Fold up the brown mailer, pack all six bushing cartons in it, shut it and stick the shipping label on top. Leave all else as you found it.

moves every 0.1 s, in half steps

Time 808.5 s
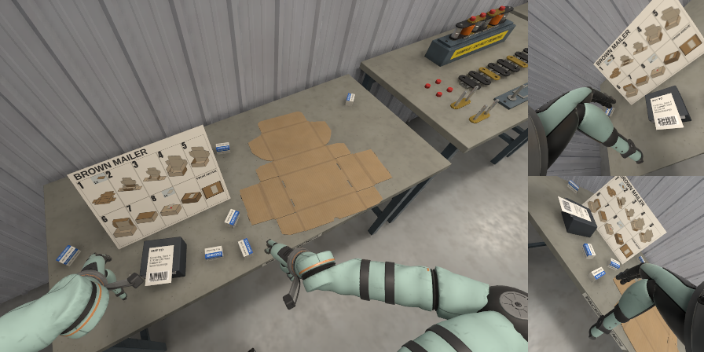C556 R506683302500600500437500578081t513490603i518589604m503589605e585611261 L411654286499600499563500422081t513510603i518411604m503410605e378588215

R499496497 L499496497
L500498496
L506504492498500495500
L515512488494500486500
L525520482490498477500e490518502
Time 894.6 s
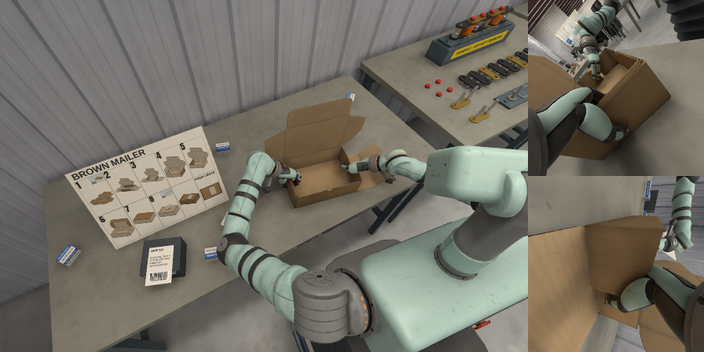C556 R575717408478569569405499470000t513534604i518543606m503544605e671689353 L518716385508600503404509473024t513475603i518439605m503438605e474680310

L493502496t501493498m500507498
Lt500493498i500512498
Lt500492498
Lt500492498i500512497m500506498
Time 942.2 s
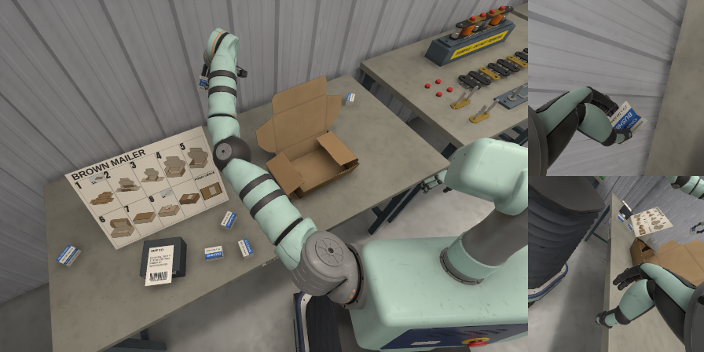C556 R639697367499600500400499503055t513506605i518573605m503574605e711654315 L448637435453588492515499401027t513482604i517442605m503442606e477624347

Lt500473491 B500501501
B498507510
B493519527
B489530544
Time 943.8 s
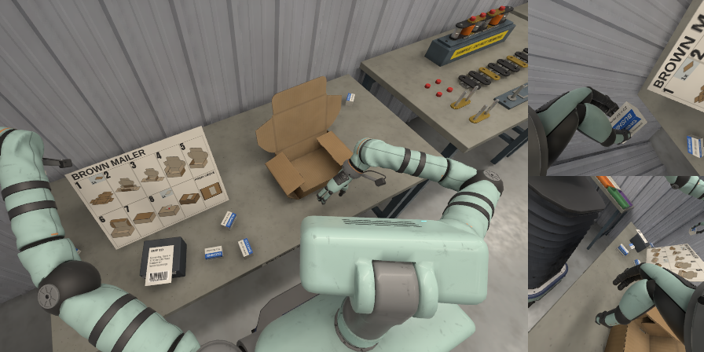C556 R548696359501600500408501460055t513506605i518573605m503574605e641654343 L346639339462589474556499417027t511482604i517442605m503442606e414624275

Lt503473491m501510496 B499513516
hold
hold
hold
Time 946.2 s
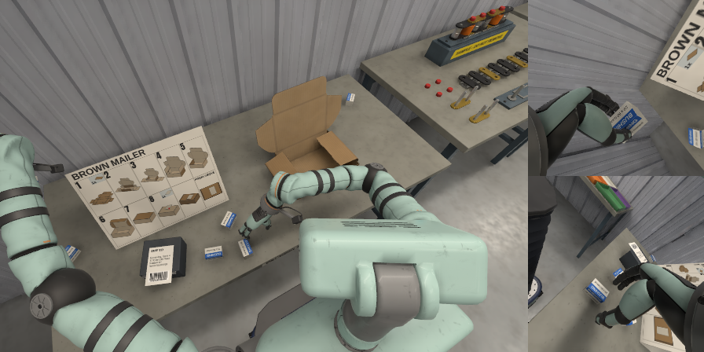C556 R487697329501600501409501459055t513506605i518573605m503574605e577670361 L346637338461588473557499418027t512482604i518442605m504442605e410624270

R436496458
R450496467499502502500e441510483
R473498482
R494498495
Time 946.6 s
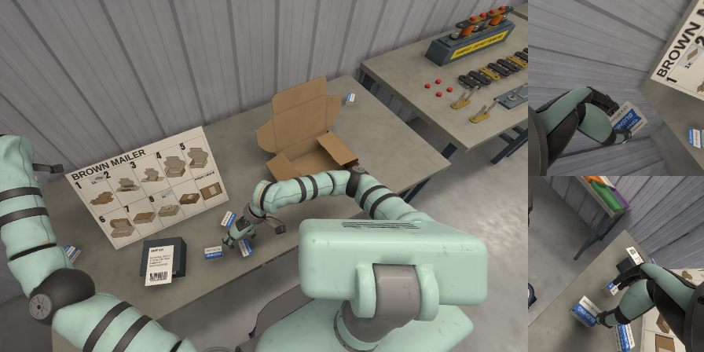C556 R478697323501600500408501460055t513506605i518573605m503574605e565671358 L346637337461588473557499418027t512482604i518442605m504442605e410624270

hold
hold
hold
hold
R506520501500502500500 Lt504473491
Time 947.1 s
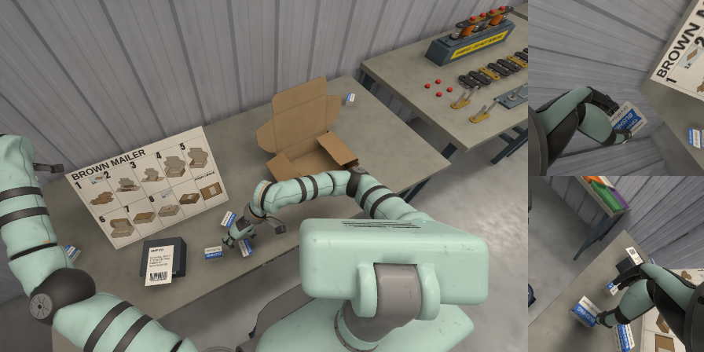C556 R478697324500600500408500460055t513506605i518573605m503574605e565671358 L346637337461588473557499418027t512482604i518442605m504442605e410624270

R510544503500506500500
R512556506501508503500
R510560507501506503500
R507558504500504500500
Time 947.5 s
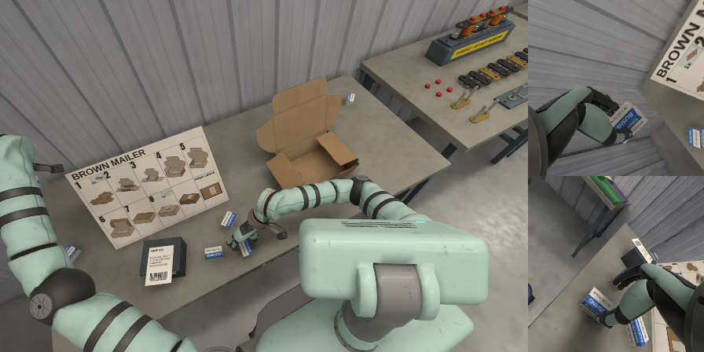C556 R479709325499600500407499464055t513506605i518573605m503574605e569679355 L346637337461588473557499418027t514482605i518442605m504442605e410624270

R504552500500504500500
R505542498
R504530500
R504514500
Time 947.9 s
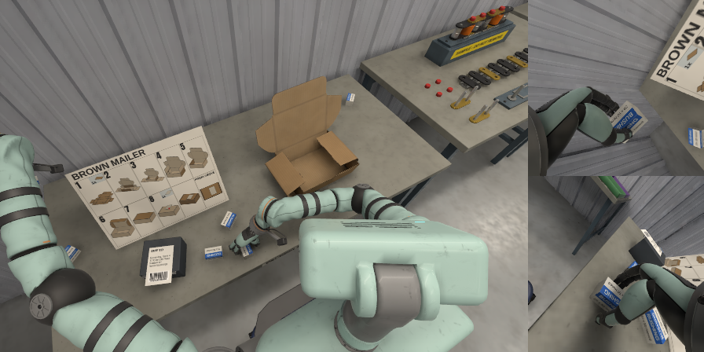C556 R480719325500600500406500466055t513506605i518573605m503574605e572684351 L346637337461588473557499418027t514482605i518442605m504442605e410624270

hold
hold
hold
Rt500504500i500494500m500494500 L522506498500510500500
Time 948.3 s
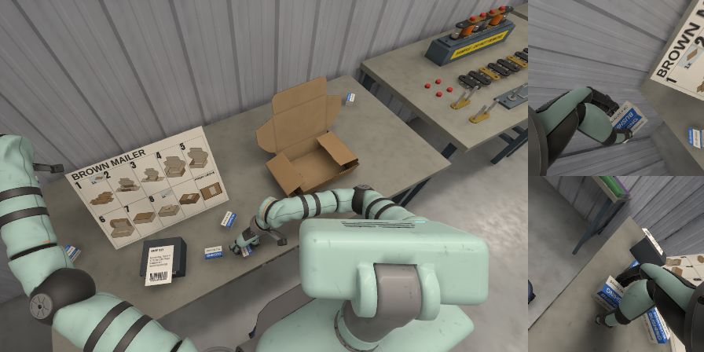C556 R480720325499600500406499466055t513506605i518573605m503574605e572685351 L346637337461588473557499418027t514482605i518442605m504442605e410624270

R503498499t500509500i500489500m500489500 L542518497500522500500
Rt500510500i500488500m500488500 L549526492500528500500
Rt500510500i500488500m500488500 L554532492500532500500
Rt500510500i500488500m500502500 L559534495500536500500
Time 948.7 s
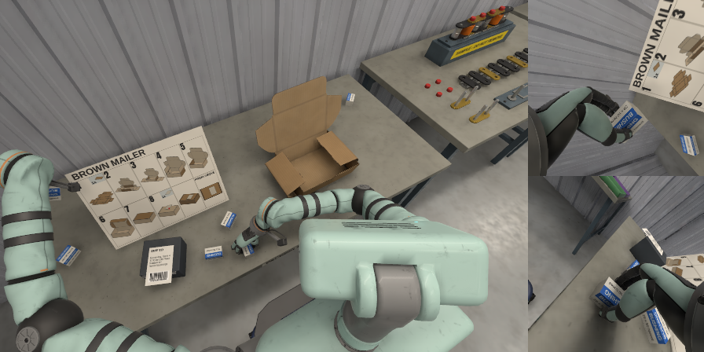C556 R480720325499600500406499466032t513516605i518560605m503561606e572685351 L357644337455588483536500407027t514482605i518442605m504442605e405631259

R504492500t500511500i500495500 L564534495501538498500
R504474500t500503499i500497499m501497499 L565536491501538498500
R505452498t502513496i500490497m501490498e492482512 L566538489498540499500
R505432503t503522492i499483494m501486497e490470520 L566538489498540499500t501473491i499518494
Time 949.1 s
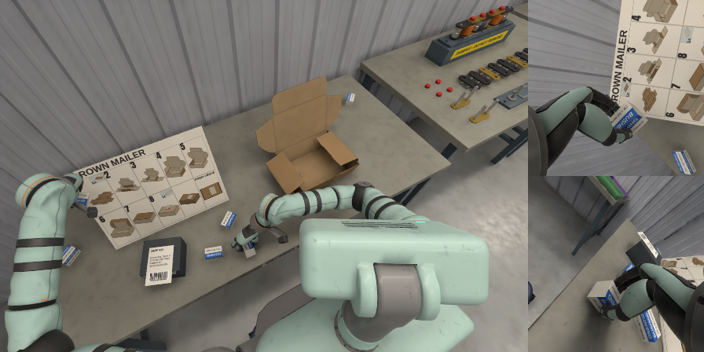C556 R480715325499600500406499466030t512518605i518559606m504561605e572683352 L370653337452587495510500401027t514482605i518442605m504442605e403637247

R506422514500502500500t503525491i499482494m500490497e492458529 L568538490501540498500
R516424542500504500500t502527491i499481494m500490497 L569540493499542497500
R529434567500506500500 L566540494499540497500
R535450585500508500500m500490497 L567542497501540498500
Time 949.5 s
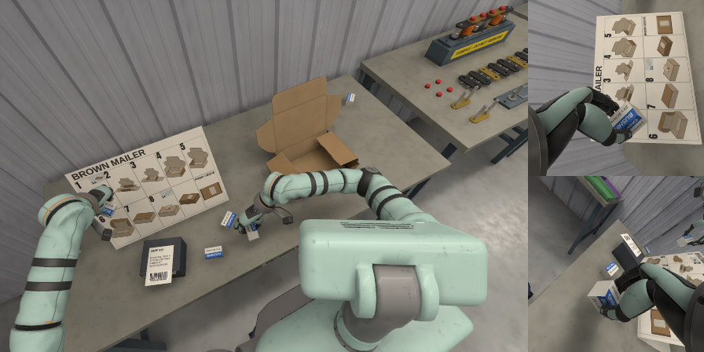C556 R484699337499600500405499470027t513518604i517558605m504559605e574673359 L386664336453588511476500403027t513482604i519442605m504442605e402641238

R535464593500510500500 L567544497500540500500
R534468594500510500500 L567542492500540500500
R533470596500510500500 L568540490498542499500
R533470596500510500500 L567540492498542499500
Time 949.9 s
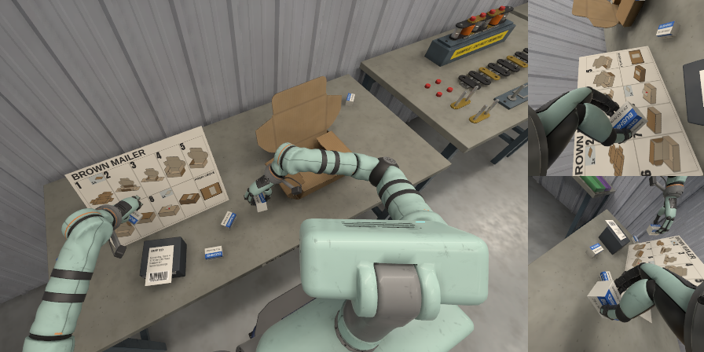C556 R491692358499600500403499477027t513518604i517557605m503559605e584665363 L400674335459588525447499415027t513482604i519442605m504442605e403647234

R534468594500510500500e521480507 L565540496501540498500
R534470594503510499500 L564540495501540498500
R534472592503510499500 L564538495500538500500
R534474590500510500500 L561536496500536500500
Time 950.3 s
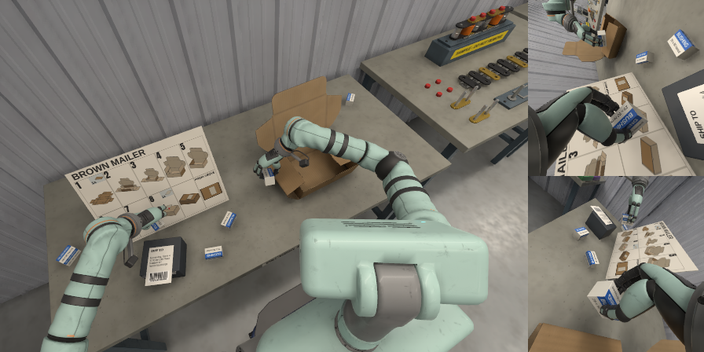C556 R498687380499600500401499484027t513518604i517557605m503559605e589660365 L415684335468588536425499434027t513482604i519442605m504442605e404654233

R534474583500510500500 L558534496500536500500
R530476572503510499500 L551530497500532500500
R523478559503508499500 L543526495500526500500
R514486534 L527514496500516500500
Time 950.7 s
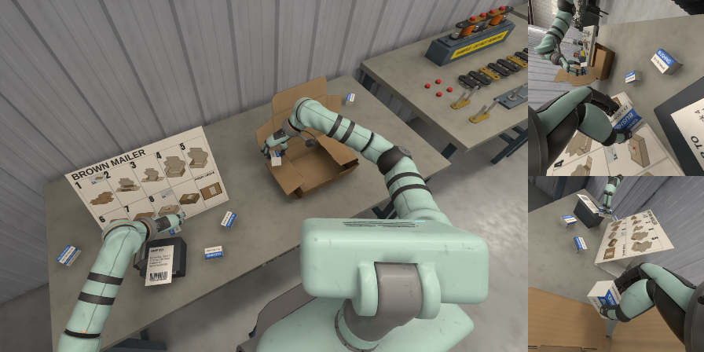C556 R504683395500600500400500490027t513518604i517557605m503558605e589656366 L425691334477588542412499452027t513482604i519442605m504442605e405660235

hold
L502496496
hold
hold
hold
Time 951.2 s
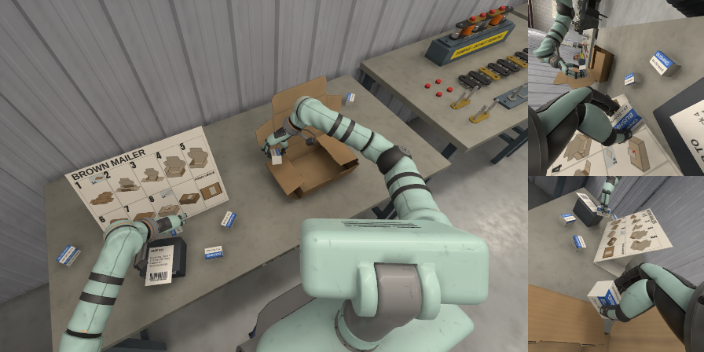C556 R504683395500600500400500490027t513518604i517557605m503558605e589656366 L425691334477588542412499453027t513482604i519442605m504442605e405660235

R501496498
L500496500
hold
hold
hold
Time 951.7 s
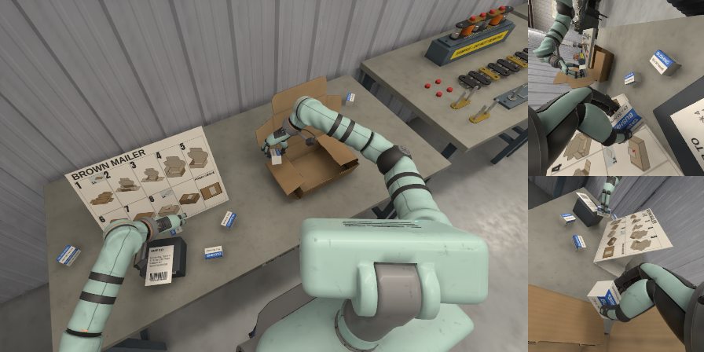C556 R504683395500600500400500490027t513518604i517557605m503558605e589656366 L425691335477588542412499453027t513482604i519442605m504442605e405660235

B500497500
B500487500
R504496500 B500473499
B500460498
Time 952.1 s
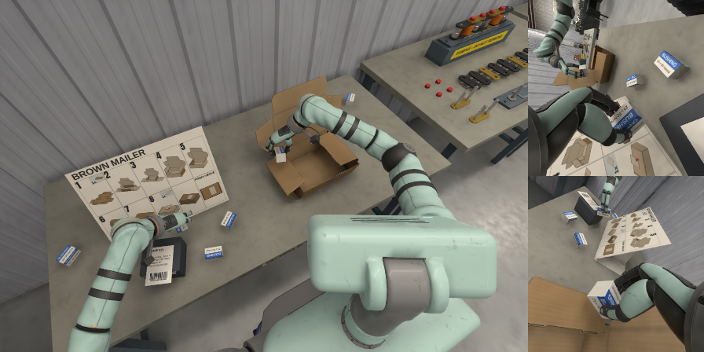C556 R508682397501600501400501490027t513518604i517557605m503559605e595656369 L429692337478588543412500453027t513482604i519442605m504442605e411660239

B500450498
B500444498
B499442497
B499444497
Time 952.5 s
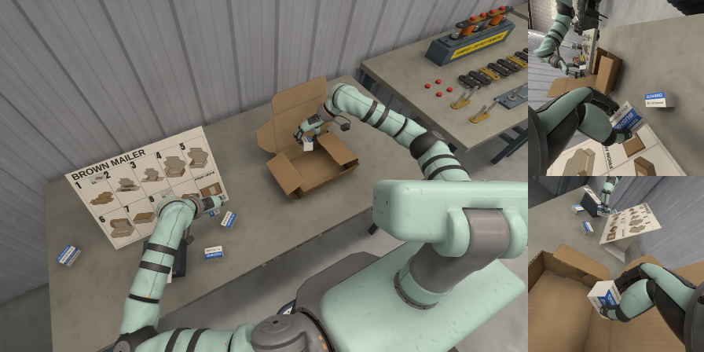C556 R535683412500600500400500491027t513518604i517557605m503558605e617656380 L456691352477588542411499454027t513482604i519442605m504442605e432660251

L497496494 B500450498
B500460499
R496496495500500500500 B500472499
R492494494 B500486499
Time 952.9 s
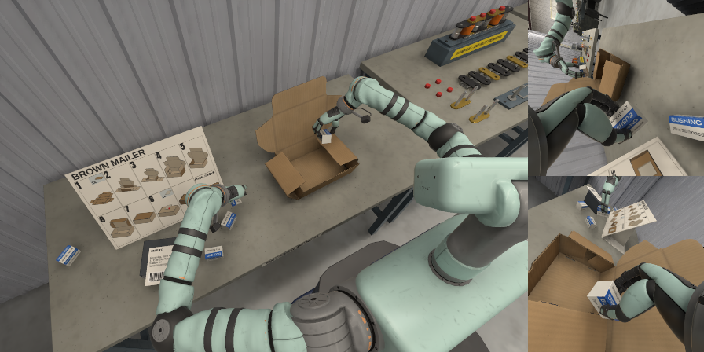C556 R550683419499600500400499492027t513518604i517557605m503558605e633656388 L470691360477588542411499454027t513482604i519442605m504442605e448660260

hold
hold
R498494495
L507494499500500500500
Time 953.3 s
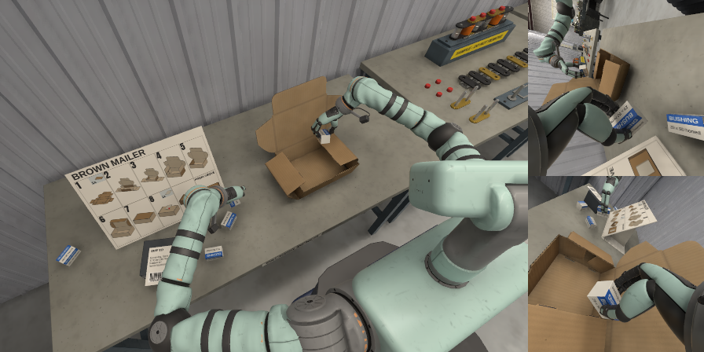C556 R548683418500600500400500492027t513518604i517557605m503558605e634656388 L469691359478588543411500454027t513482604i519442605m504442605e449660260

hold
hold
L501496498
hold
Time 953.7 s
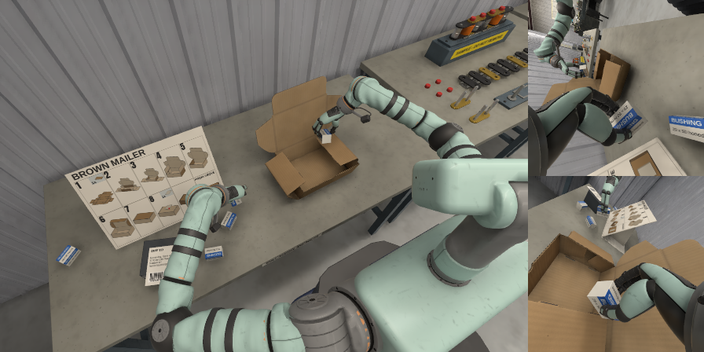C556 R549683419499600500400500492027t513518604i517557605m503558605e634656388 L470691359478588542411499454027t513482604i519442605m504442605e449660260

hold
R504506497500488500500 L532496512
R504518497500474500500 L566496530
R504524497500470500500 L585494540
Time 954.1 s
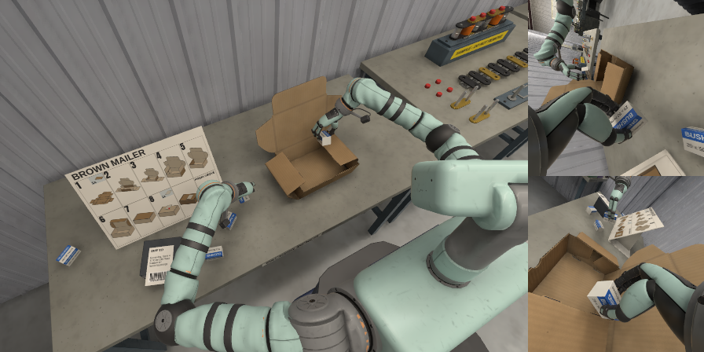C556 R549686419500600500402500479027t513518604i517557605m503558605e632657388 L479691364478588542411499454027t513482604i519442605m504442605e449662265

R503528499500472500500 L594492544
R504532497500474500500 L599492547
R505538498500476500500 L601494548
R503542499500480500500t501527491 L601492548
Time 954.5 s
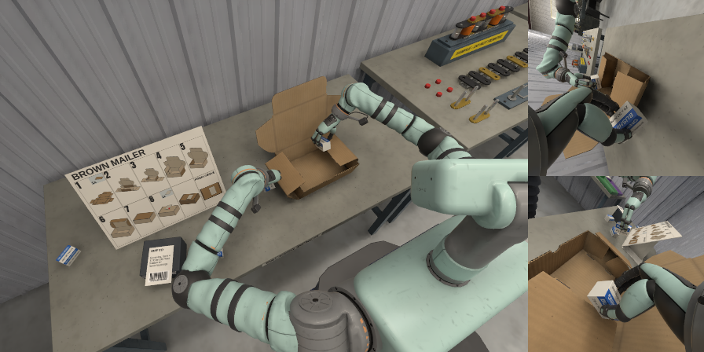C556 R550695419500600500408499460027t513518604i517557605m503558605e628660387 L500691375477588542411499454027t513482604i519442605m504442605e454665282

R500544500502484501500 L601490548e549520588
R500548500503490499500 L600494550
R501552498500494500500 L599500549
R500548496 L594512544
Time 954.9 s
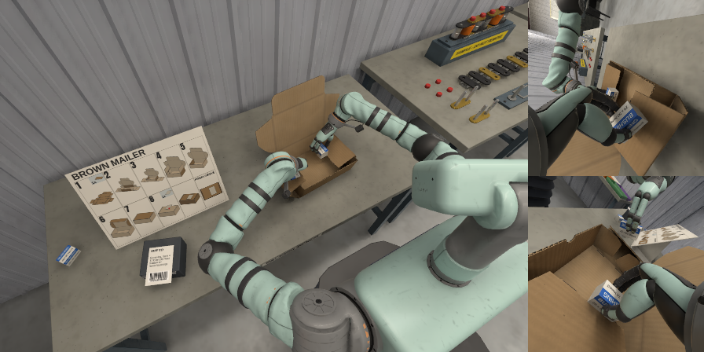C556 R549706419499600500411499454027t511518604i517558605m503559605e624665385 L522691386477588542411499454027t513482604i519442605m504442605e465668301

R500542496 L586528538
R501544498 L560560524
R504548500 L532590512
R506554501 L510598507
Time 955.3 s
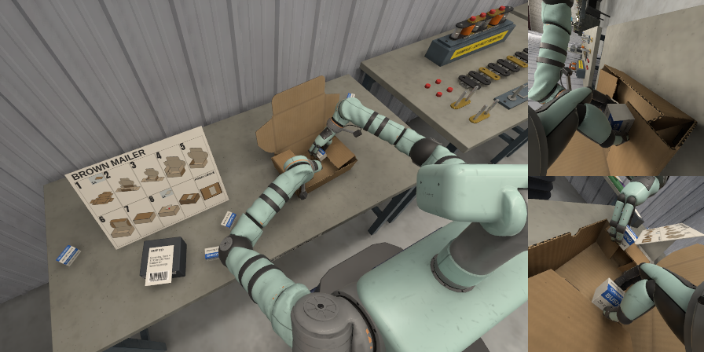C556 R549710418500600502411501454028t508520603i518560606m503562606e622667384 L533701390477587543411500454027t508482604i518443605m504442605e476675308

R499502506498500499500 L498502508
hold
hold
hold
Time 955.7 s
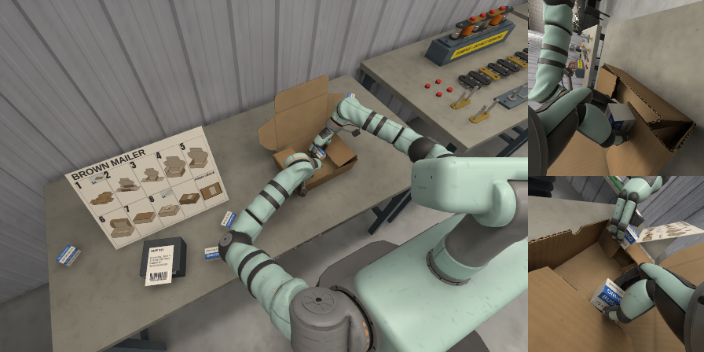C556 R549711420500600501411500454028t509519604i518559606m503560606e622668384 L534701392477588543411499454027t508482604i519443605m504442605e476674309

R501490494
hold
Rt505527491i499482494
hold
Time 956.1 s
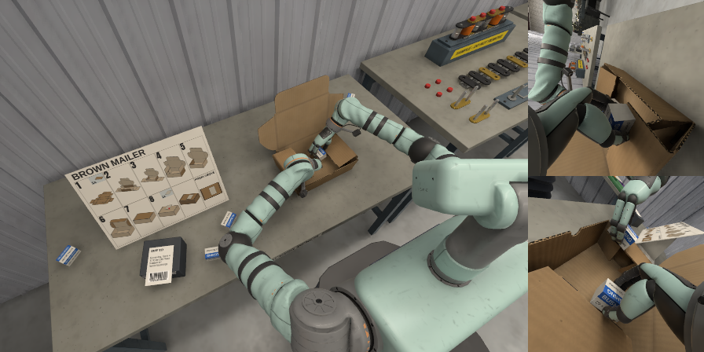C556 R549710419500600501411500454028t510518604i517558606m503560606e623668384 L534701392478588543411500454027t508482604i519443605m504442605e476674309

R502484496 L498492495
R501460494 L500476496
R501436494 L500456496
R502416496t503527491i500482494 L497442492
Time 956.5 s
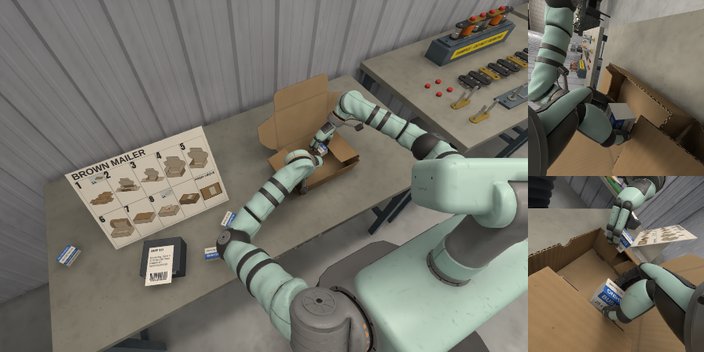C556 R549700419500600501411500454028t510518604i517558606m503559606e624664386 L534695391478588543411499454027t510482604i519443605m504442605e475672310

R507404495 L489436486
R517398493 L477438479
R540416496 L461446471
R575452503500500500500 L447456463
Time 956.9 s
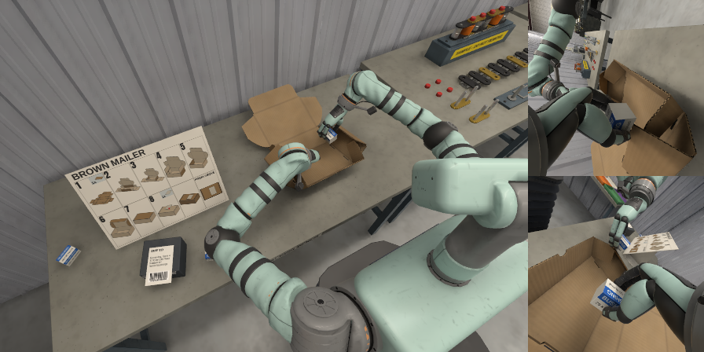C556 R556682419500600502411500454028t509518604i518558605m503560606e630655389 L527683386478588543411500454027t510482604i519443605m504442605e469664308

R599478509 L439472457t503472491
R609492511 L437488452
R608498509 L435498448
R607496506 L431502446e462506426
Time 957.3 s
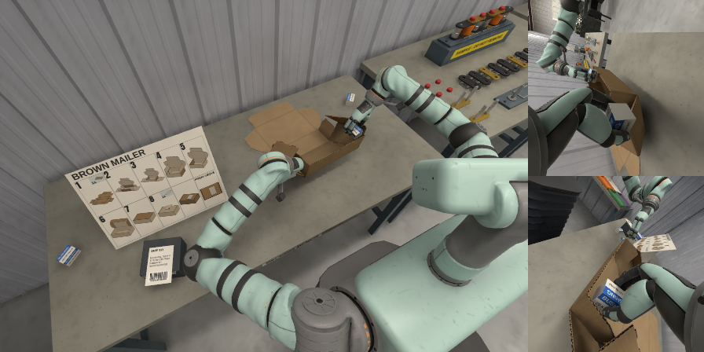C556 R579681421499600502411500454028t508518604i518558605m503560606e648653386 L513681376478587543411500454027t509482604i519443605m504442605e458662295

R605496505 L437514447e471512426
R605500507 L448532453
R599520509 L456548459
R588550509t503528491i500483495m500490497 L467558465
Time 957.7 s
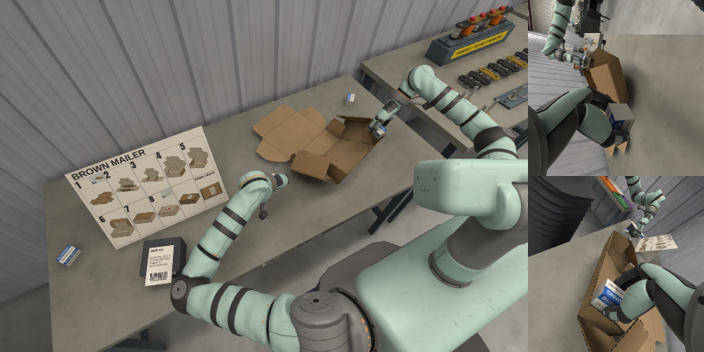C556 R601684423499600502411500454028t508518604i518558605m503559606e663651380 L502689366478588543411500454027t509482604i519443605m504442605e453665280

R567572505 L474562471
R544584502 L482564477
R528580499 L490558481
R519564498 L493548483
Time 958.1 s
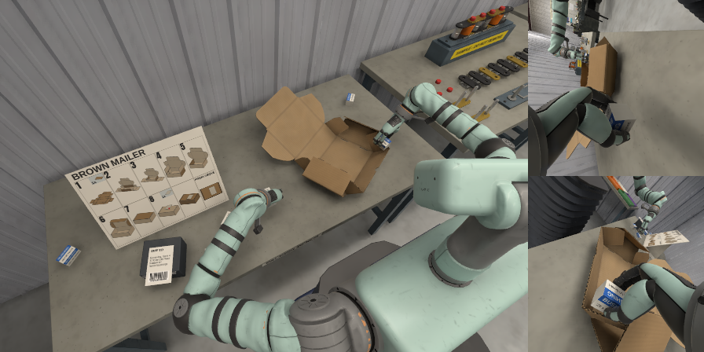C556 R610701424499600501411500454028t506518604i519557605m503560606e666659375 L499702362478588543411500454027t509482604i519443605m504442605e454672270

R513538498 L496530487
R505524496t508527492i498483494m500488496
L499500502
R495518504
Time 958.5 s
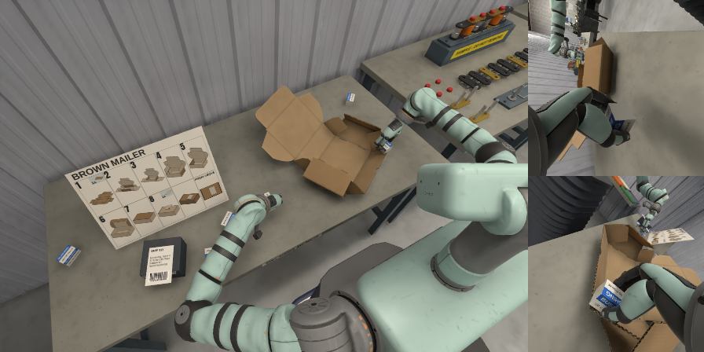C556 R612706424500600502411501454028t510516604i518556605m503558606e666661374 L498707361478588543411500454027t509482604i519443605m504442605e455674268

hold
hold
hold
R502488492 L500492491
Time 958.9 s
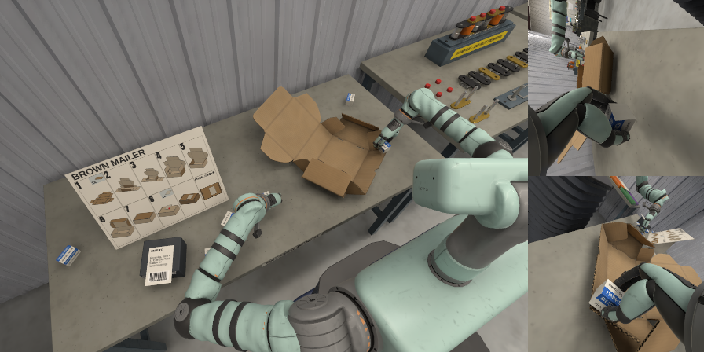C556 R612706424500600501411500454028t510517604i518556605m503558606e666661374 L498706361478588543411499454027t509482604i519443605m504442605e455674268

R499490493 L501492494
R498492495
hold
hold
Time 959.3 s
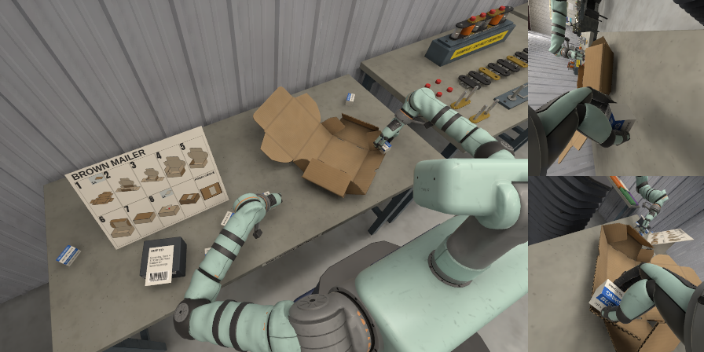C556 R612706424500600501411500454028t510517604i518556605m503558606e667661374 L498706361478588542411499454027t509482604i519443605m504442605e455674268

L500496496t503473491
R502492496 L497496492
R504472497 L490496479
R505450498t503528491i500483494 L482496466
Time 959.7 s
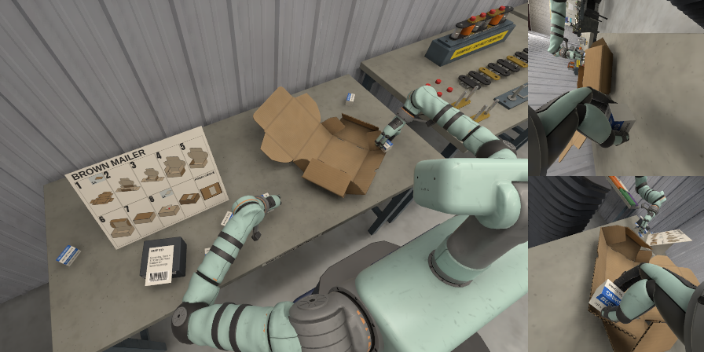C556 R612702424500600501411500454028t510517604i518556605m503558606e668660374 L497706358478588543411499454027t507482604i519443605m504442605e454673266

R511432497 L477498454
R522422500 L474500446
R554442510 L471500442e494482438
R586470522 L470498440
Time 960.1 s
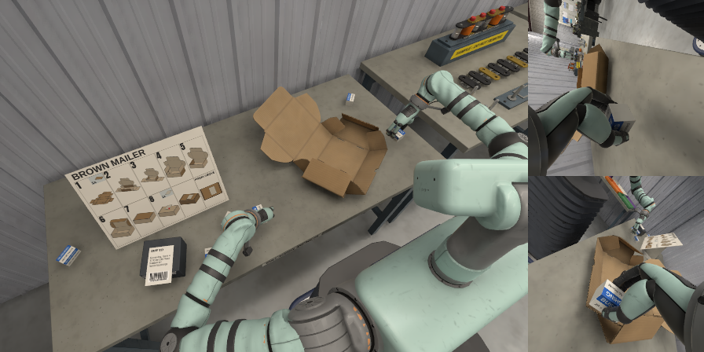C556 R621689426500600501411500454028t509517604i519556605m503558606e671651374 L491706346478588543411500454027t507482604i519443605m504442605e452669253

R602490530 L470498437
R601504532 L471500435
R585530526 L472506436
R568556517 L472514441
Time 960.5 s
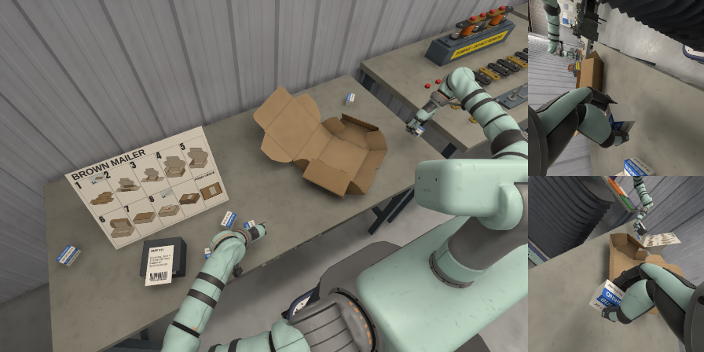C556 R641694433499600501411499454028t509517604i519556605m503558606e671649374 L485707332478588543411500454027t507482604i519443605m504442605e452659237

R537578506 L477526452t506473492
R512594499 L484534465
R501590498 L489534478
R498576499 L494534486
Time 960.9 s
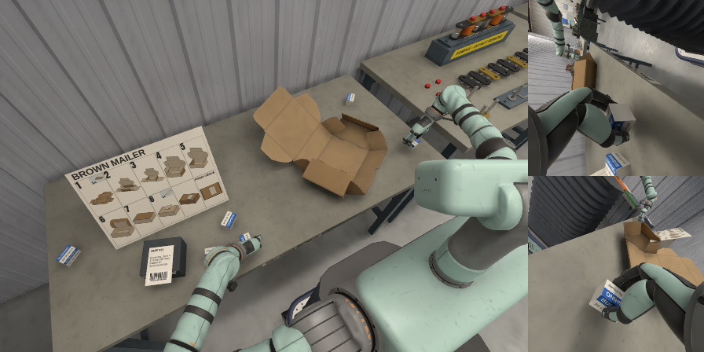C556 R645713434499600501411499454028t509517604i519556605m503558606e666658375 L481715326478588543411500454027t508482604i519443605m504442605e454657230

R498556499 L497530492
R498538499 L498524495
R498518499 L500512496
R499504497
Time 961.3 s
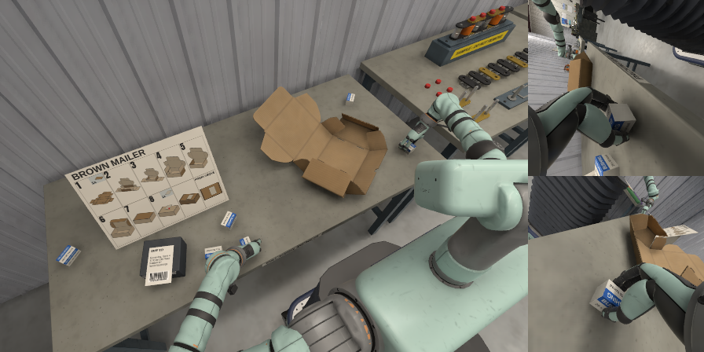C556 R645720434499600501411500454027t509516604i519555605m503557605e662662376 L481720325478588543411500454027t508482604i519443605m504442605e455661229

L501496498
hold
hold
hold
Rt506529492i498485495 L500498500
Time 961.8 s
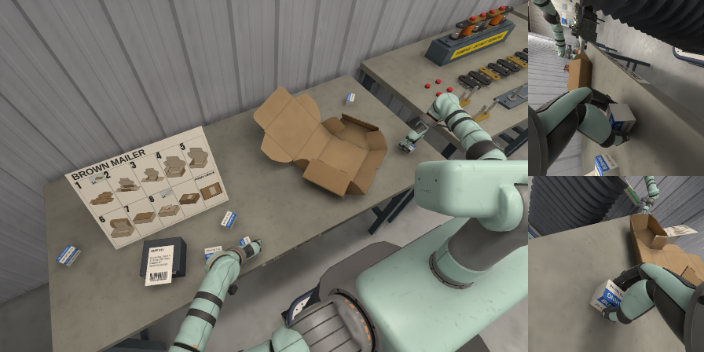C556 R645720434499600501411500454027t509516604i519555605m503557605e662662376 L481720325478588543411500454027t508482604i519443605m504442605e455661229

L498500504
hold
L502496501
hold
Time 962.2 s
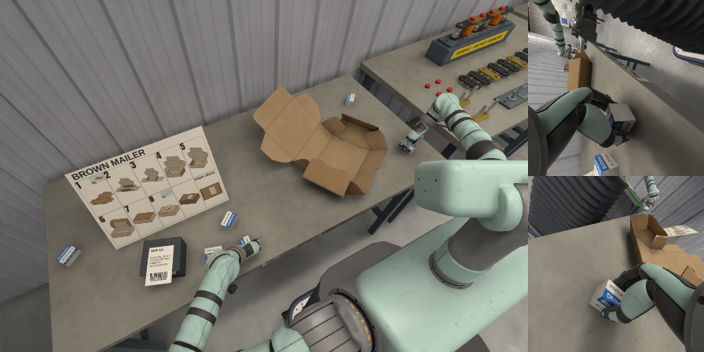C556 R644720434499600501411500454027t509516605i519555605m503557605e662662376 L481721326478588542411500454027t508482604i519443605m504442605e455662230

L501496498
R499504497t505527492i498487495m501492497 L501498498t505475493i498515495m500509497
Rt502512498i499494499m500496499 Lt502488498i499507498m500504499
R499502497t500499500i501500500m500501500 Lt500501500i501500500m500499500
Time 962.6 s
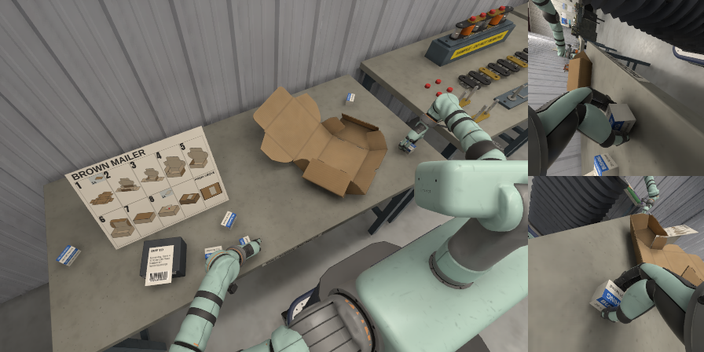C556 R644721434499600501411500454028t509515605i518555605m503557605e662663376 L481721326478588542411500454028t508483604i518443605m504442605e455662230

R501500498i501501500 Li501499500
Rt500499500i501502500m500502500 Lt500501500i500498500m500498500
Rt500499500i500503500m500503500 L499496497t500501500i500498500m500498500
R500496496t500497499i500504500m500504500 Lt500503500i500496500m500496500
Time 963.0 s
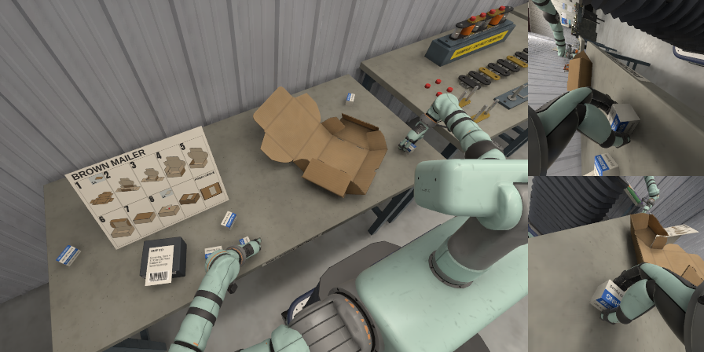C556 R645721434500600501411500454033t509513605i519558605m503560605e661663376 L481721326478588543411500454033t508485604i519440605m504439605e455662230

Rt502493499i499510500m500509500 Lt502508500i500491500m500491500
Rt503492499i499513500m500511500 Lt504509500i499489500m500490500
Rt503495500 Lt504506500i499491500
Li499495500
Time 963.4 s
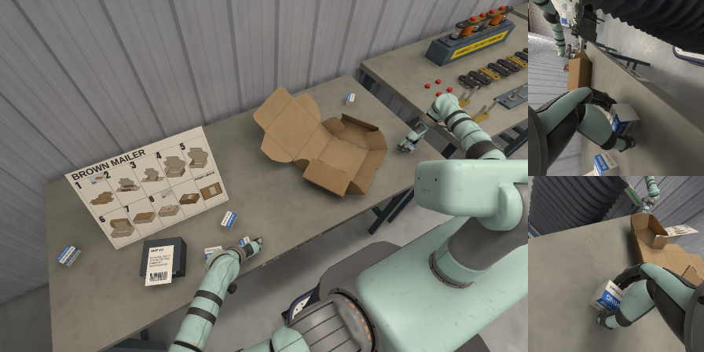C556 R645721434500600501411500454052t512506604i518570605m503570605e662663376 L481721326478588542411499454051t511493604i518430605m504429605e455662230

Rt501501500
Rt501501500 Lt501500500
R501490498 L500482496
R502482496 L500460496
R500476496 L503438504
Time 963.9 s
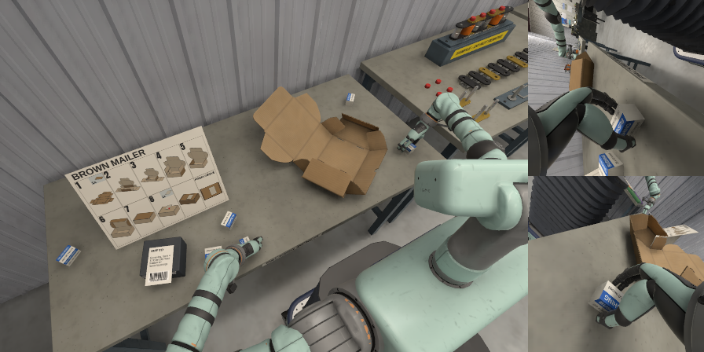C556 R645719434500600501411500454052t513506604i518571605m503571605e663662376 L481717326478588542411499454052t512493604i518429605m504429605e454658230

R500476496 L507420517501498498500e485464517
R499474497 L514414539501496498500e482480538
R496474498501498503500 L519418559498494499500e478498563
R490470497503496504500 L530426572498492499500
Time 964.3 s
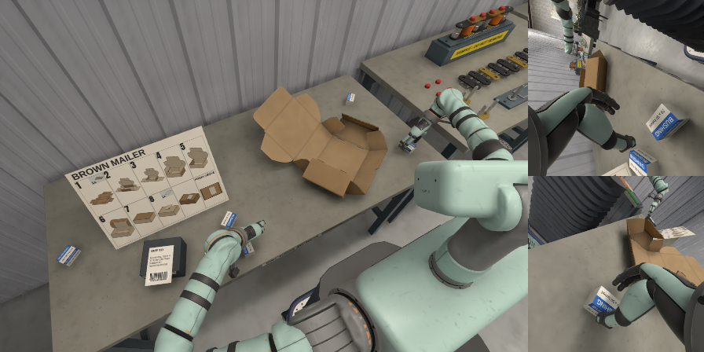C556 R645715434500600501411500454052t513506604i518571605m503571605e665660375 L483701332477588542412500452052t512493604i518429605m504429605e450653238

R489468494503494504500 L545436573499492497500
R488466492503494504500 L564452567499490497500
R490466493503494504500 L584472559499486497500
R486470493504490505500 L595484552499484497500
